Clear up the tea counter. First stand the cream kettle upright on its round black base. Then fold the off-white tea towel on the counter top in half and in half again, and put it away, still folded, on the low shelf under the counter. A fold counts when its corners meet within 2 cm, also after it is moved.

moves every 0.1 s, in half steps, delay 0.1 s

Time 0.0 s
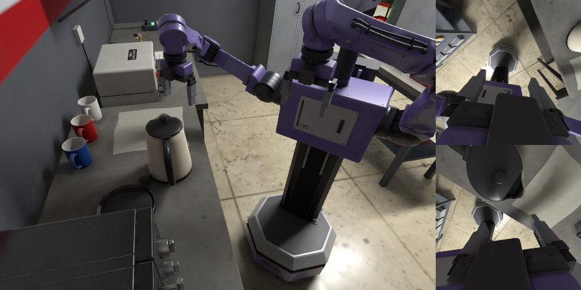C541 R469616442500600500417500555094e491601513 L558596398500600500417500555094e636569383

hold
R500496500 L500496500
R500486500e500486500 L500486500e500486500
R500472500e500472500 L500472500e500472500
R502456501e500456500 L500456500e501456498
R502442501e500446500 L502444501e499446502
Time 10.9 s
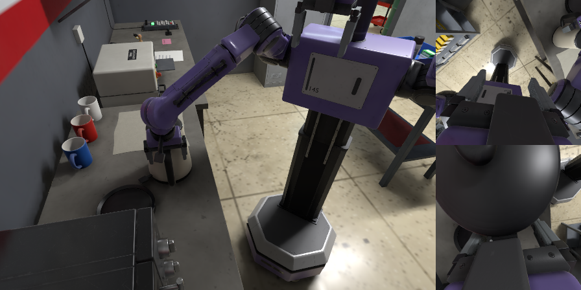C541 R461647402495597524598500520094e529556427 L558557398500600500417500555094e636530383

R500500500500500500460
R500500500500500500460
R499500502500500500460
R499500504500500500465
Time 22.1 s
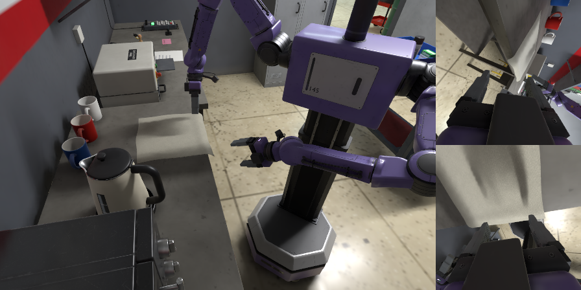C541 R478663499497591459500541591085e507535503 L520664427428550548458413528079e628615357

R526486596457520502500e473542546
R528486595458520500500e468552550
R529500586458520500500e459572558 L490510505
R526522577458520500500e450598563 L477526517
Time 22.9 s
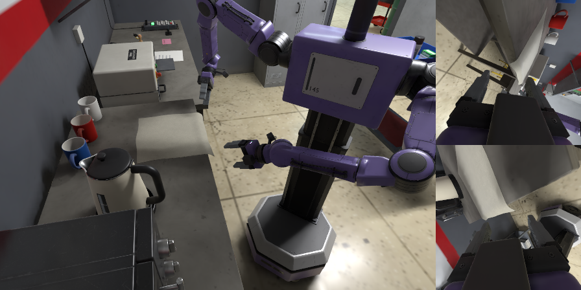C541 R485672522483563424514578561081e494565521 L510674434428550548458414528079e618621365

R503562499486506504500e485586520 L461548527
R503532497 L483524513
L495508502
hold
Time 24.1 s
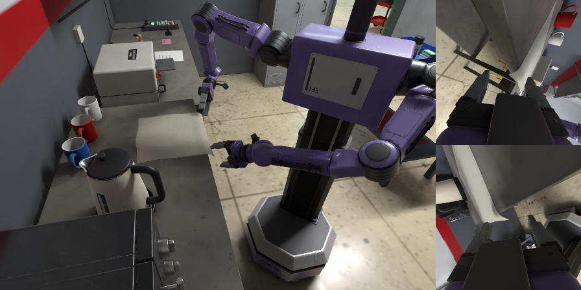C541 R484678515480558421514582556081e490572519 L499679441428550548458414528079e607621375

R491488454e492480470 L464488523
R492488461e494482475 L467488520
R497492473 L478492514
hold
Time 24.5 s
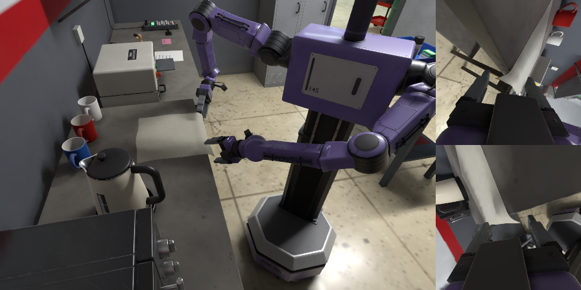C541 R482677508480558421514582556081e489569514 L494677445428550548458413528079e601619380

hold
hold
hold
R500500500500500500460 L500500500500500500460
R500500500500500500460 L500500500500500500460
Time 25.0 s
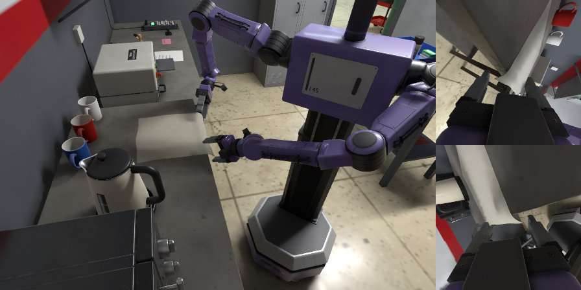C541 R482676507480558421514582556071e489569514 L493676445428550548458414528075e601618380

R500500500500500500460 L500500500500500500460
R500500500500500500460 L500500500500500500460
R500500500500500500469 L500500500500500500465
hold
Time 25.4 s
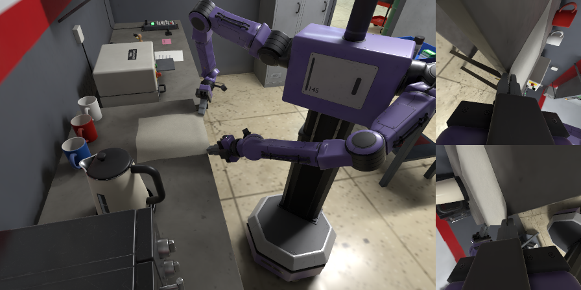C541 R482676507480558421514582556002e489569514 L493676445428550548459413528004e601618380

hold
hold
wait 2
R503478499498500495500 L507484498
R507452498496500488500 L510458497
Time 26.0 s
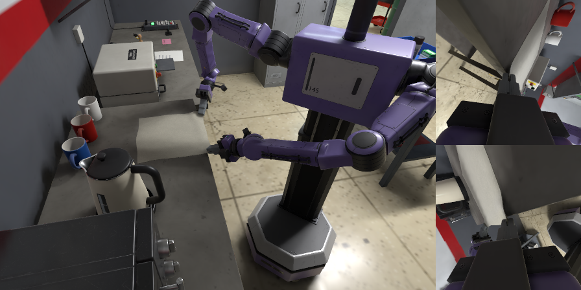C541 R482676507481557420514582556002e489569514 L493675446428549548459413527003e601619380

R511416498493500476500 L516422497
R518392496492502470500 L521394495
R526376492491502465500 L530376492e522452448
R537372490490500463500 L540372489498498499500e527448446
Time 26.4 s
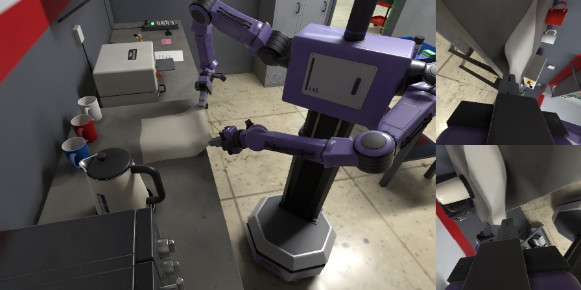C541 R484661507489557418527581552002e491558507 L496661445428550548458414528002e604613373

R548376483491498465500 L551376482499498497500e535444442
R560382474491498465500 L561380477498496495500e542436441
R571388468494496468500 L570388469496496494500e548432441
R578392464494496470500 L578392466496496492500
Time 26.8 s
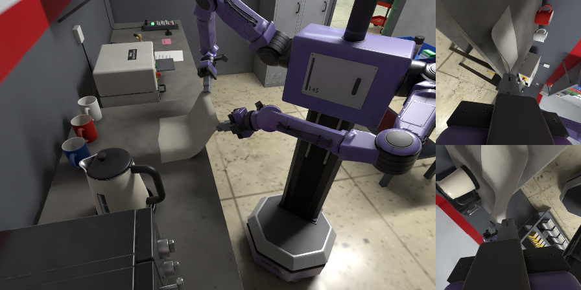C541 R493641503500554416542576549002e497545498 L505641441428552546456415528002e610604364

R583396463495494471500 L581398463496496492500
R580402465495494473500e552442438 L580404465496496492500
R568418471495494477500e546454446 L568418471496496494500
R550438477496496482500e537468460 L550438477498498495500
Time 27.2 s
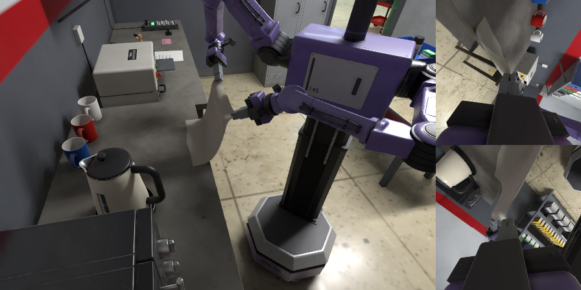C541 R506625497510552415551570549002e505535487 L518624435429556543452417529002e620592356

R531462485 L528464487
L513484494499500497500
L503496499
hold
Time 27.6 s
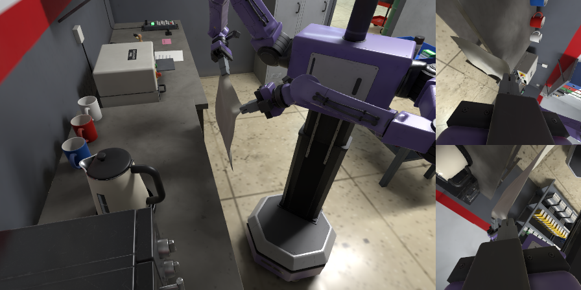C541 R510620495514550415554568549002e509532484 L522620433430557542451418530002e623588354

hold
hold
hold
hold
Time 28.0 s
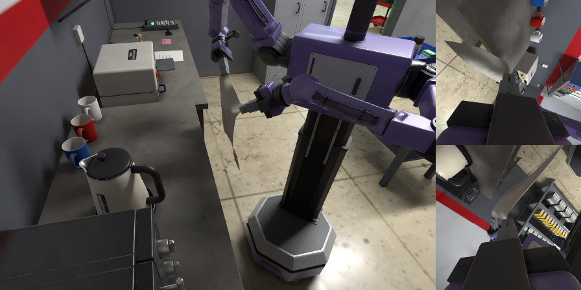C541 R510620495514550414554568549002e509532484 L522620434430558542451418530002e623588354

hold
hold
hold
hold
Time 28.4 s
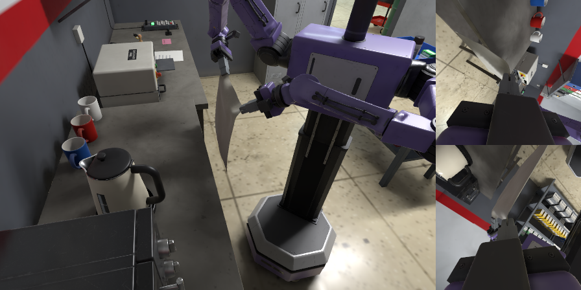C541 R510620495514550414554568549002e509532484 L522620434430558542451418530002e623588354

hold
hold
hold
hold
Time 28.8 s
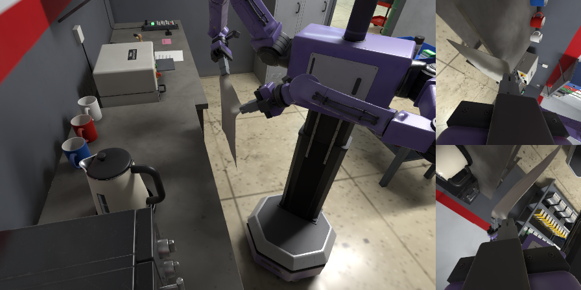C541 R510620495514550414554568549002e509532484 L522620434430558542451418530002e623588354

hold
hold
hold
hold
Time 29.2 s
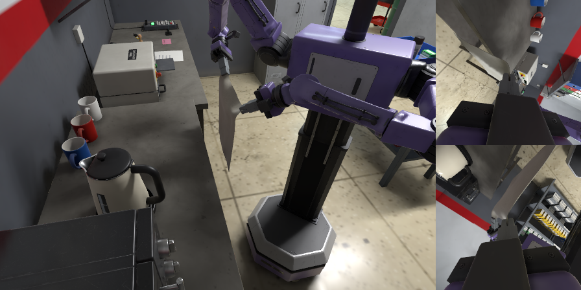C541 R510620495514550414554568549002e509532484 L522620434430558542451418530002e623588354

hold
hold
hold
hold
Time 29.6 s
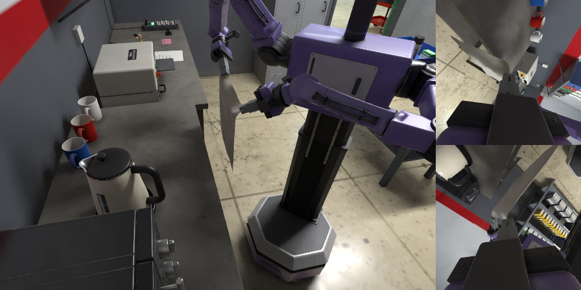C541 R510620495514550414554568549002e509532484 L522620434430558542451418530002e623588354

hold
hold
hold
hold
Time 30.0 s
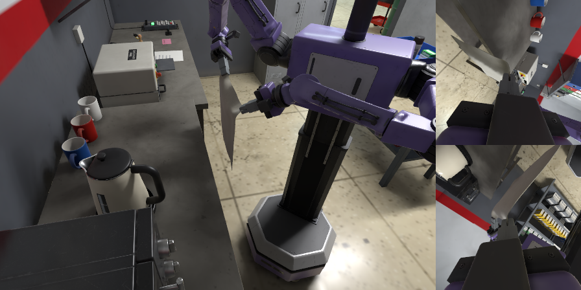C541 R510620495514550414554568549002e509532484 L522620434430558542451418530002e623588354

hold
hold
hold
hold
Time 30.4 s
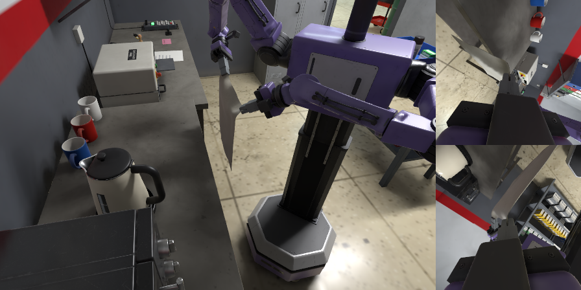C541 R510620495514550414554568549002e509532484 L522620434430558542451418530002e623588354

hold
hold
hold
hold
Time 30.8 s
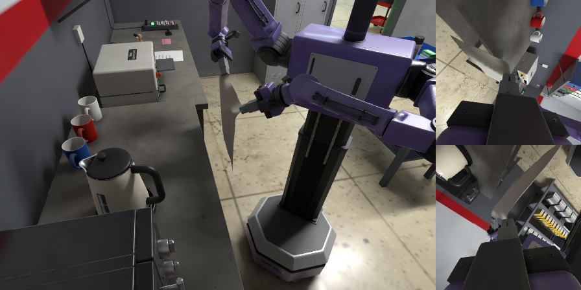C541 R510620495514550414554568549002e509532484 L522620434430558542451418530002e623588354

hold
hold
hold
hold
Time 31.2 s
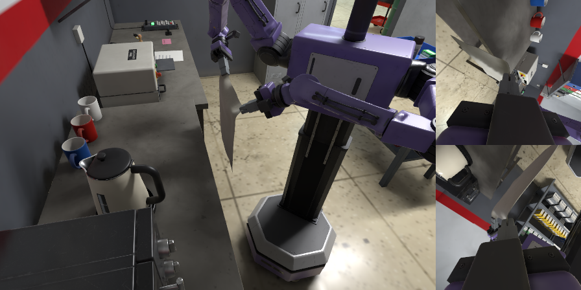C541 R510620495514550414554568549002e509532484 L522620434430558542451418530002e623588354

hold
hold
hold
hold
hold
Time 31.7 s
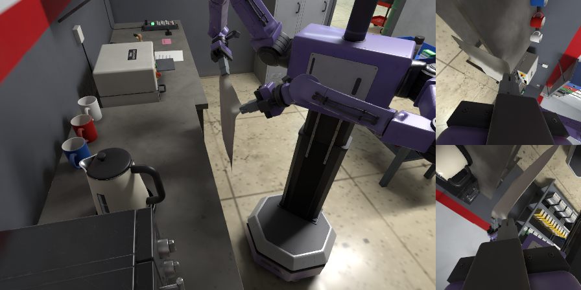C541 R510620495514550414554568549002e509532484 L522620434430558542451418530002e623588354

hold
hold
hold
hold
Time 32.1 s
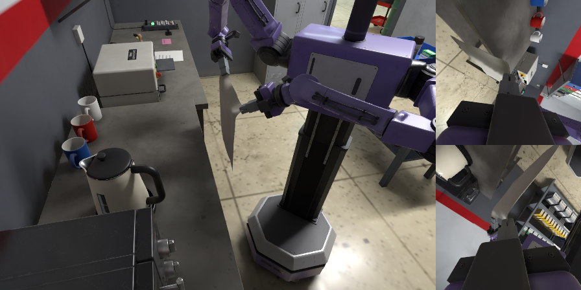C541 R510620495514550414554568549002e509532484 L522620434430558542451418530002e623588354

hold
R489512488500498500500 L491514488501496503500
R477528475500496500500 L480528474502492505500
R456550455500494500500 L463550455505488510500
R440564441501494498500e470526494 L448564442508484513500
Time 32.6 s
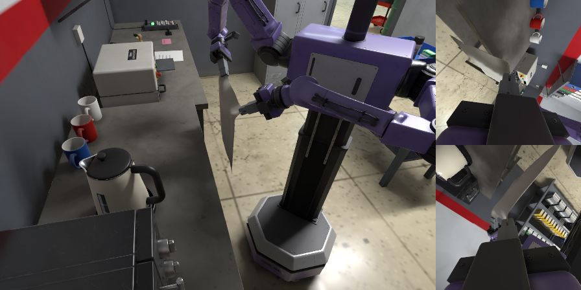C541 R508622493515550415553569549002e507533484 L520623431428556541451417528002e623591354

R423570435e465530496 L431572436509482516500e501586509
R410568437e465532503 L420568438507480517500e491590520
R396556446502506501500e470528513 L406558448505478517500
R382544456501514503500e474526520 L394544458505478515500
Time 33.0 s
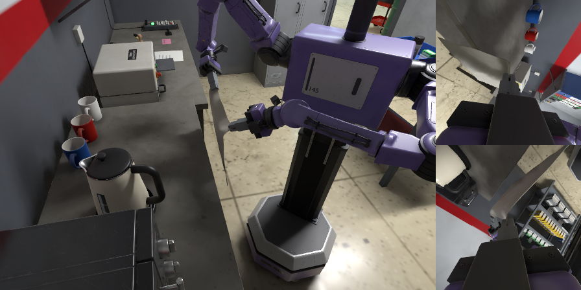C541 R495634483518550415553568551002e501538484 L509634421420548536456412519002e622605356

R372532466501520503500e477524524 L384532468504478512500
R366524470499524502500e479524524 L379522470504480512500
R364516471500524500500e479524522 L376514471502482511500
R362508471500524500500e481524519 L375508471502482511500
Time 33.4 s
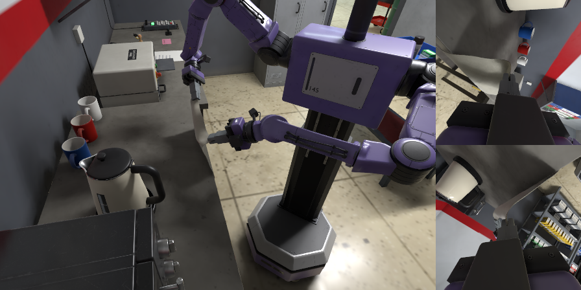C541 R474639477510550414557568546002e498542488 L490639416413541527461409512002e611612366

R364502471500524500500e481524517 L374502473501484509500
R369500473499522502500e481526512 L380500475501486509500
R390500481499520502500 L400498478502488507500
R416500485501516503500 L424496482502490507500
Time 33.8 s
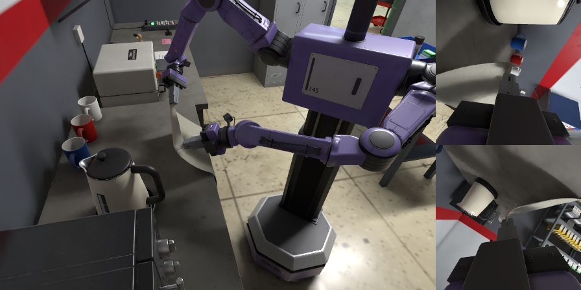C541 R452640472499550413562568539002e494547491 L469641412409536521464407508002e598610380

R450500493 L456496487
hold
hold
R500498500500502500500 L499496496
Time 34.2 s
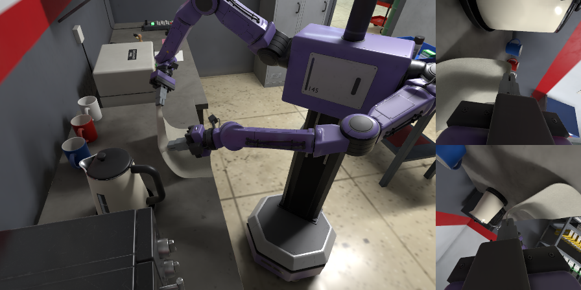C541 R444640471494550414564568536002e493548491 L462641411408534518466406506002e594608385

hold
hold
hold
hold
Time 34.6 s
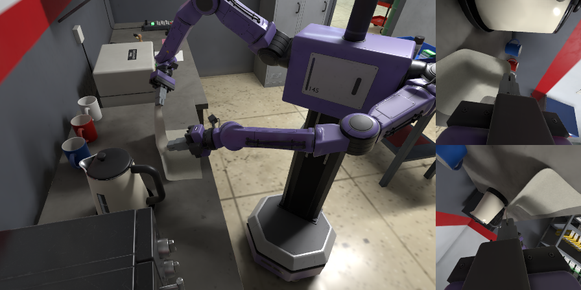C541 R444640471494550414564568535002e493548491 L462640411408534518466406506002e594608385

hold
hold
hold
hold
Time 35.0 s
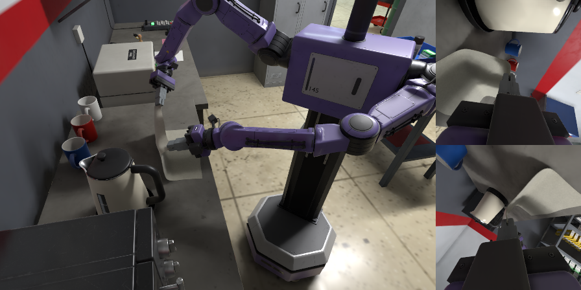C541 R444640471494550414564568535002e493548491 L462640411408534518467406506002e594608385

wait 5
R513514505504498506500 L508514501499504497500
R528530506506496513500 L518530502496508492500
R546550508511492523500 L531550502496516488500
R558564510513490530500 L540564501495520485500
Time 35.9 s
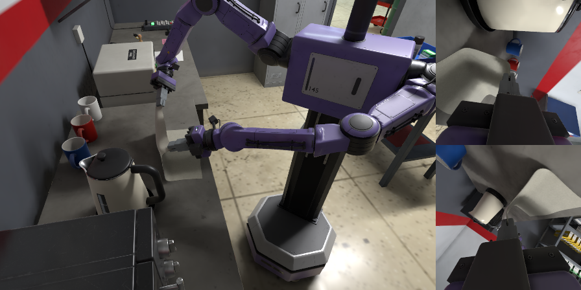C541 R446643471493551414561570537002e493548490 L463643411409536520465407508002e594607384

R564572510515488535500e488516475 L546572501493524483500
R566576511515488535500e485522476 L549574505493526483500
R568576511515488535500e483526475 L551576505493526483500
R568576511515488535500e482532485 L551576505495526483500
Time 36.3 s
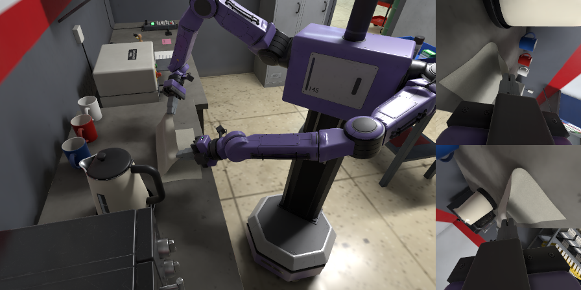C541 R456655472488556418544577546002e491552487 L470655411416545530458411517002e597611381

R568574511515486535500e481534493 L551576505493526483500
R566572511515488535500 L549574505493526483500
R556562509515488531500 L543564504495522485500
R544550507511492523500 L533550503496518488500
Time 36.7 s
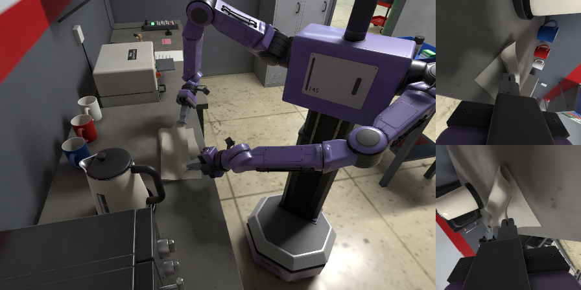C541 R467667474482560422525580555002e488558486 L478667412426554540453416527002e600617381

R526530505508494513500 L520530503
hold
R504504501
hold
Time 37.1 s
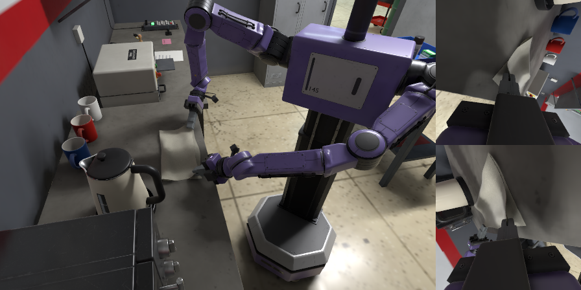C541 R472672475480562424517579559002e487560487 L482672412430557544452418530002e601619381

L501500498
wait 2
R500492500499500502516 L500492500500500500516
R501484503499500502519 L503486499500500500519
R505482517 L515484493
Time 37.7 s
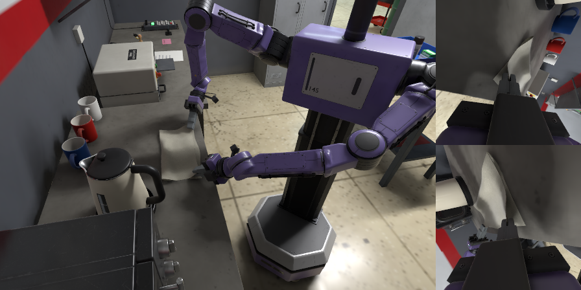C541 R472672475480562424516579559021e487559487 L482672412430557543452418530021e601618381

R510486533500500500504 L531486483500500500503
R514488550 L549488469
R514486556504498499514 L564486463
R504470535513494498500e511480468 L584482455501498503500
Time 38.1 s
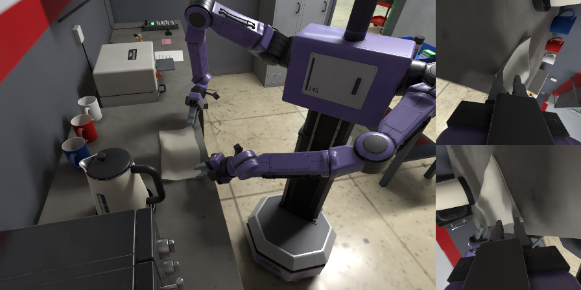C541 R473670480480562424516579559037e487559489 L487670409430557543452418530024e607617372

R493454508524488498516 L601476448502498505500
R483440477534484495500 L615470445504496506500
R478434460538480494514 L622468443506496506500
R477434452540480495500 L619466446506494506500
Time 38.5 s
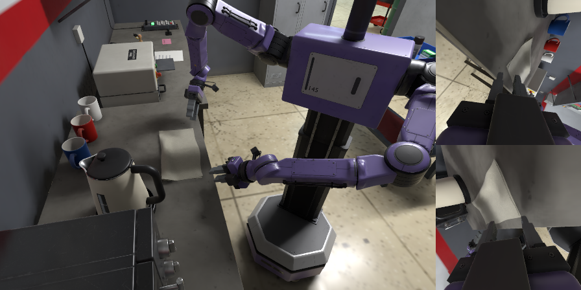C541 R472662482486572432513570570067e493550473 L503666401428555542453417529024e624614358

R477438450540480495509e584460369 L611466450506496508500e622480449
R481452445542480496500e590478371 L593466458504496506500e604482464
R488468437541480497505e592494376 L572468464502498505500
R498486427542480500500e596508383 L549470470
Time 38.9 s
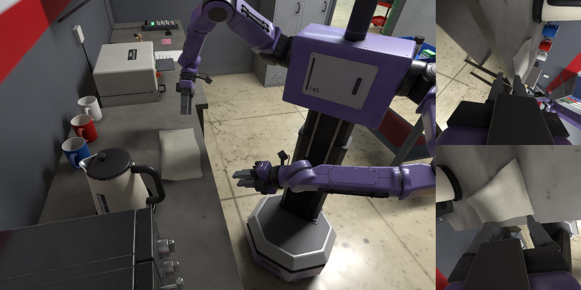C541 R468653473495586449506551586083e508545452 L520660392425551542456414525024e642610350

R505500419542480502504e598520390 L530470475
R510510417542480502500e602530398 L518470479
R513514415542482502504e599528416 L514472479
R513514415542482502500e594520438 L513472481
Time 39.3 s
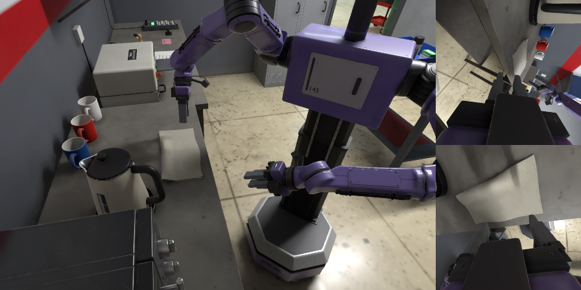C541 R469652462499595469497531595087e520547438 L525656388424550542456413524024e647609349

R514512418541482504503e583510457 L513472481
R513510426535482502500e566508470 L510476484
R509508438528486504500e549506481 L507480487
R506504460518490502500e529504489 L505488493
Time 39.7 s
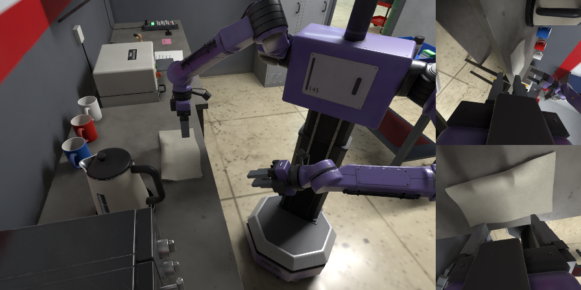C541 R471654447501600494486506599094e536551428 L528651385424550542456414524024e651607348

L501492496
R499500496
hold
hold
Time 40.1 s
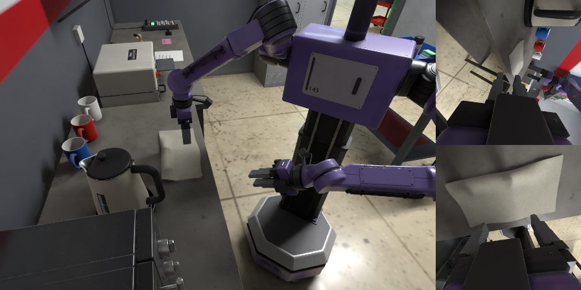C541 R471655443500600500482500598094e538551427 L528650384424550542456413525024e651606348

hold
R490518499e476502507
R479542499e452506511
R463572496e419516518
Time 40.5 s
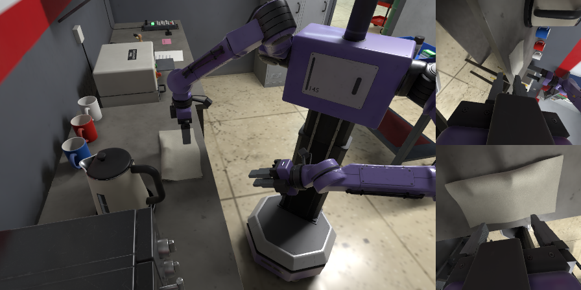C541 R471656443500600500482500598094e535551428 L528650384424550542456413524024e651607348

R453592496e408536514
R457594496
R470582496
R484562497
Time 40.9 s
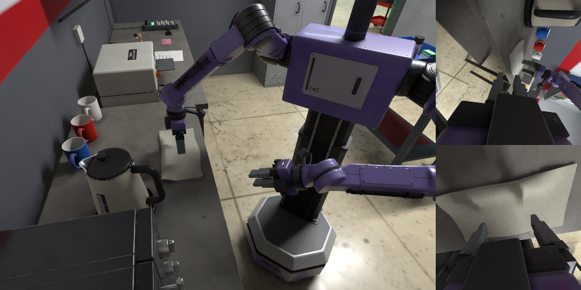C541 R464671443501600500482500598094e521557430 L528650384424550542456414525024e651606348

R496544499
R500526500
hold
hold
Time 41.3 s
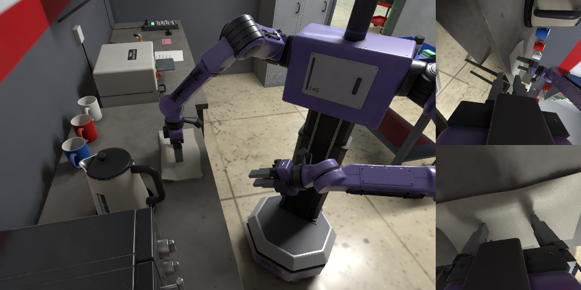C541 R463677442500600500483500598094e518561430 L528650384424550542456413525024e651606348

hold
R498508525501506498500
R497508552501514498500
R493508587501524498500e466498524
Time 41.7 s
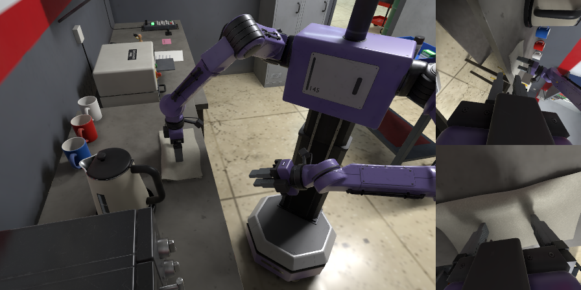C541 R462677445500600500485500599094e517560431 L528650384424550542456413524024e651607348

R489508609500532500500e457498532
R488508619500540500500e451500536
R490508619500544500500e447500543
R493508612501548498500e449502542
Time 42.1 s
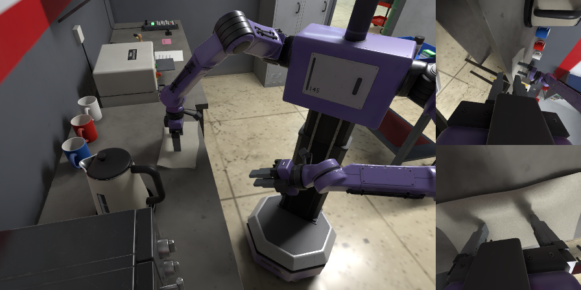C541 R461677462500600500505500600094e510559436 L528650384424550542456413525024e651607348

R491508603501550498500e454506541
R493508593500552500500e460506537
R493508587500552500500
R495508581500552500500
